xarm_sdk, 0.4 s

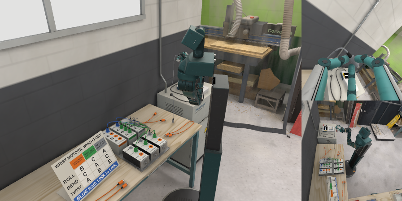R 190 -514 648, 51 -86 1, -86 -50 12, 15, tips 0 -16 151, 15 8 151, -13 8 151. Base. Camera -25 1326 1252, 22 -85 -48, -97 -24 -2
arm.set_servo_cartesian([190.2, -514.1, 647.6, 87.5, -83.2, 33.0])
arm.set_gripper_position(89)
arm.move_thumb(0.0, -16.2, 150.8)
arm.move_index(14.5, 8.4, 151.2)
arm.move_middle(-13.1, 7.6, 150.8)
base.move(0.0, 0.0, 0.0)

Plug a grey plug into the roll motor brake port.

arm.set_servo_cartesian([207.8, -528.1, 634.3, 95.6, -84.0, 26.8])
arm.set_gripper_position(4)
arm.move_thumb(1.0, -10.3, 147.9)
arm.move_index(6.5, -1.6, 145.8)
arm.move_middle(-8.7, 10.6, 150.1)
base.move(0.1, 0.0, 0.0)
